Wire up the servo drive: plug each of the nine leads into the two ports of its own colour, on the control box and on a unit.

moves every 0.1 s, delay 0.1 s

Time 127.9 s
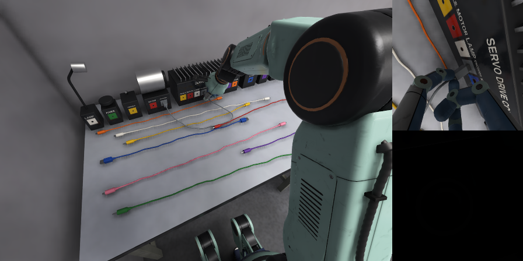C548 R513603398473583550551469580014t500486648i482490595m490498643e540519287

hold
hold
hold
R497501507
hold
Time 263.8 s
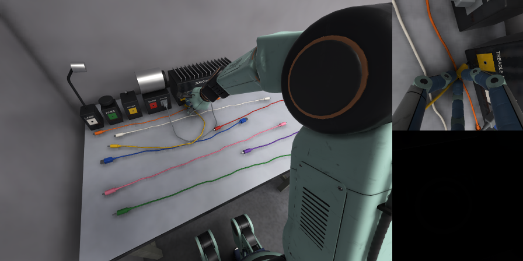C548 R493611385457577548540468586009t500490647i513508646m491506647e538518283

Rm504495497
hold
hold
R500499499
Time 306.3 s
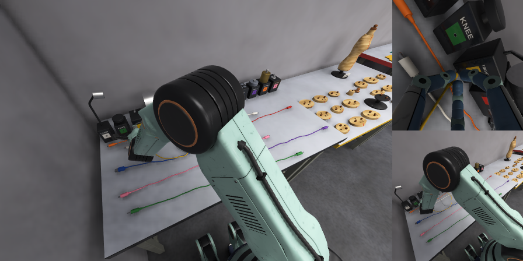C548 R431640369461554575564458564010t500487647i512507647m489506647e501538294

Rm498501500
Rt500499500
Ri501501500
hold
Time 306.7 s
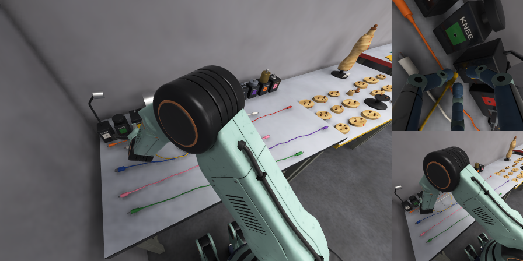C548 R431640369461554575564458564024t500483647i521512647m485509647e501538294

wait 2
R500500501
R501500502500499500500
R502500503
R503501504500499500500
R503503505499498500500
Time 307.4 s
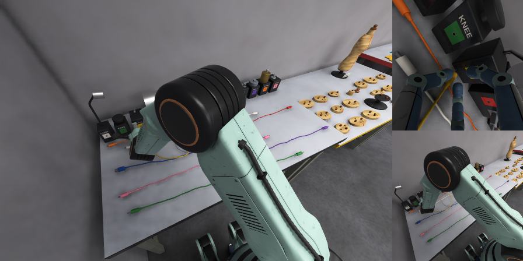C548 R431640370460554574563458565024t500483647i521512647m485509647e502538294

R503505505499498500500
R502506503
R501507500500499500500
R500506499
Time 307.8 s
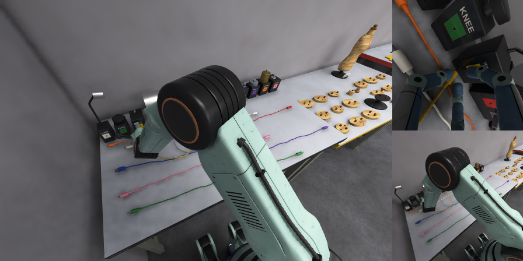C548 R432643371459555573562458566024t500483647i521512647m485509647e502539296

R500505500
R500503500
R500502500
hold
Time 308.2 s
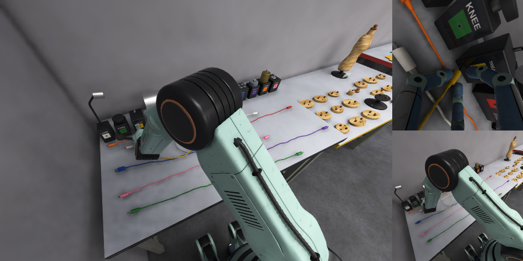C548 R433645371458555573562458567024t500483647i521512647m485509647e502540297

hold
hold
Rt500504500m503498500
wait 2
Rt500502499m503498500
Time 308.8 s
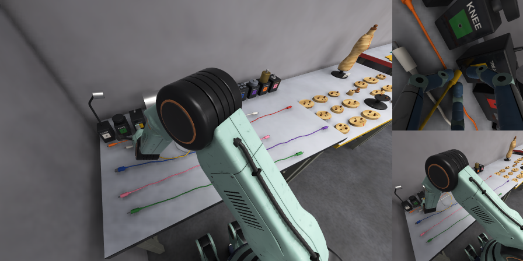C548 R432645371458555573562458567021t500485647i521512647m487508647e501541297

Rt500503499m504497499
Rt500504498m505496498
Rm506495497
Rt500504498m506494497
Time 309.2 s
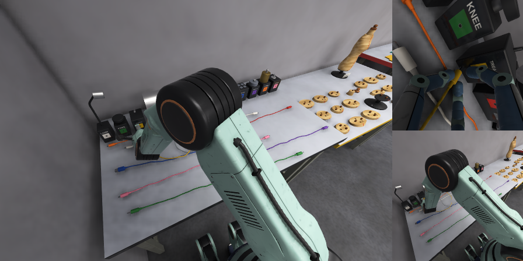C548 R432645371458555573562458567020t500486647i521512647m488508647e501541297

Rt500504498m506493496
hold
hold
R500499499
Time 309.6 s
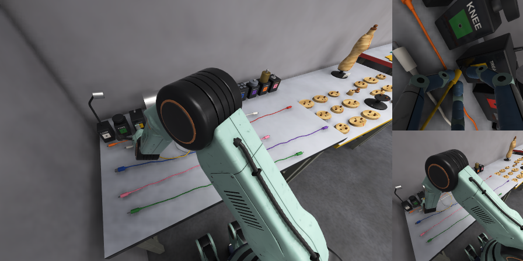C548 R432645371458555573562458567019t500486647i521512647m489507647e501541297

R501498498
R501496497
R502494496
R503492497501504500500
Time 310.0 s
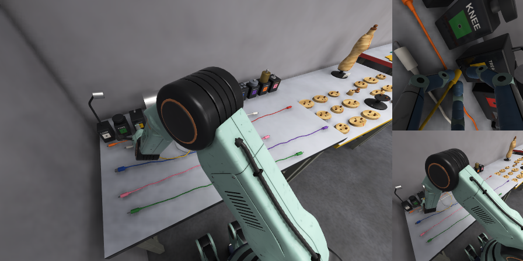C548 R433644370458555573562458567019t500486647i521512647m489507647e502540296

R505490498502509500500
R505490499502510501500
R504490500502509501500
R501491502502506500500
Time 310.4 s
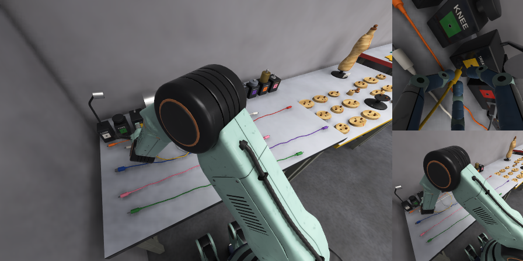C548 R435640370465553578568458559019t500486647i521512647m489507647e502538293

R499492504
R499495504
hold
R500500501
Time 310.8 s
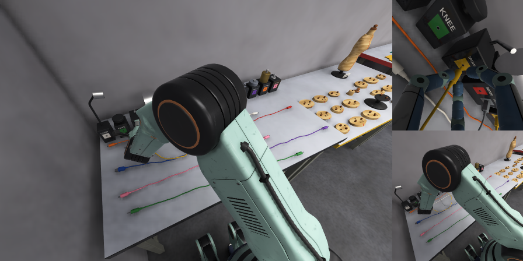C548 R435636371469551580571457555019t500486647i521512647m489507647e502537292

hold
hold
R499500501
R499500502
R499500503
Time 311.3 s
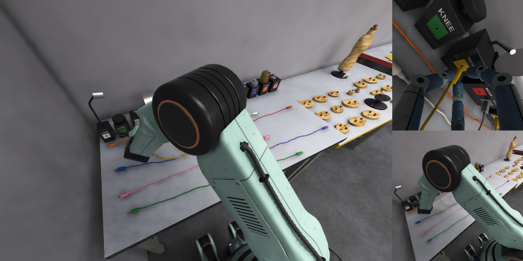C548 R435636371469551580571457555019t500486647i521512647m489507647e502537293

R499499502
R499499502
R498499503
hold
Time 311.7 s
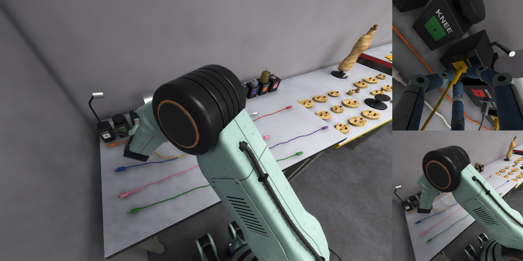C548 R434636373470551580571457555019t500486647i521512647m489507647e502538293

hold
hold
hold
Rt500490499i502501500m494504499
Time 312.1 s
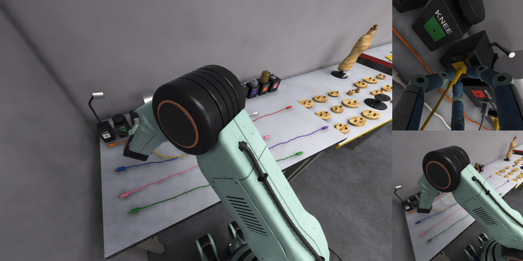C548 R434636373470551580571457555019t500486647i521512647m489507647e501538293

Rt500492498
Rt500492497m494504499
Rt500496500m494503501
Rt500500502m497501501
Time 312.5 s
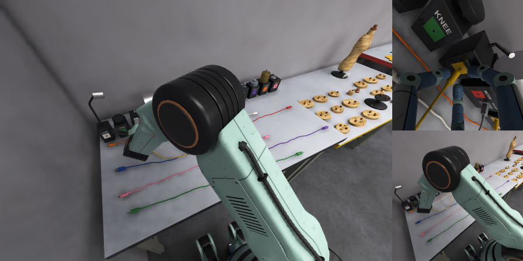C548 R434636373469551580571457555030t500477644i523513647m483510646e501538293

Rt500502502m499500501
hold
hold
hold
R502502498499498500500
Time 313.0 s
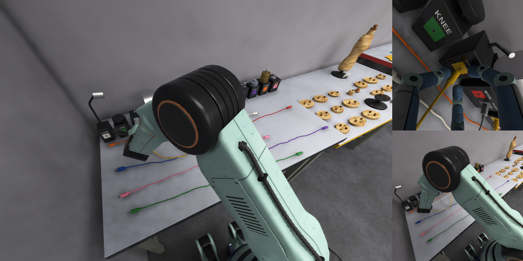C548 R434636373469551580571457555031t500478646i523513647m481511647e501538293

R504504496498497500500
R505505495498497499500
R504507495498497499500
R502508497498497500500
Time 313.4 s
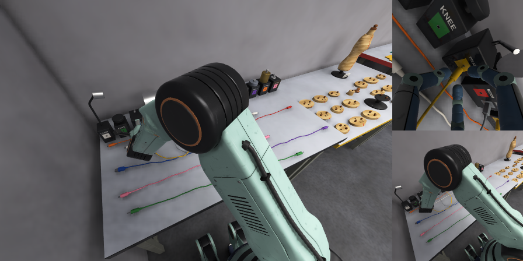C548 R435638371467553578569457558031t500479646i523513647m481511647e503537293

R502509498
R501507499
R500504500
R500502500
